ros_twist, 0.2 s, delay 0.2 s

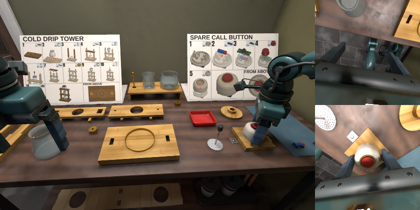R 437 -325 40, 0 0 -100, 87 -50 0, 72. L 330 240 132, 0 0 -100, 0 -100 0, 110. Base. Camera 118 -4 364, 83 -4 -56, -4 -100 0

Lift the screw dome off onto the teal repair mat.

right_twist: {linear: {x: 0.003, y: 0.002, z: 0.000}, angular: {x: 0.00, y: 0.00, z: 0.00}}
right_gripper: {position: 0.068}
left_twist: {linear: {x: 0.000, y: 0.000, z: 0.000}, angular: {x: 0.00, y: 0.00, z: 0.00}}
left_gripper: {position: 0.110}
cmd_vel: {linear: {x: 0.000, y: 0.000}, angular: {z: 0.00}}
